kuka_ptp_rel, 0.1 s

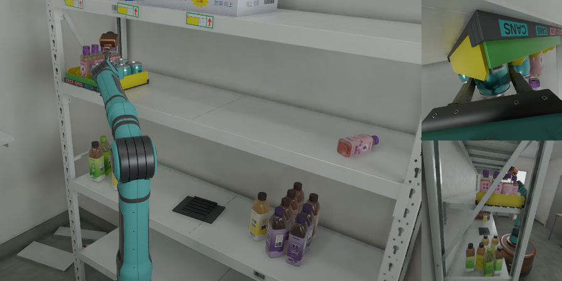R joints -43 -13 97 -37 24 38, 580 410 585, 86 46 -24, -47 88 0, 71. Base. Camera -874 -625 1043, 85 33 -40, 38 -92 5

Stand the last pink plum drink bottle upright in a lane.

PTP_REL {A1 -0.21, A2 -0.37, A3 -0.25, A4 0.40, A5 0.62, A6 -0.47}
GRIP(80.8)
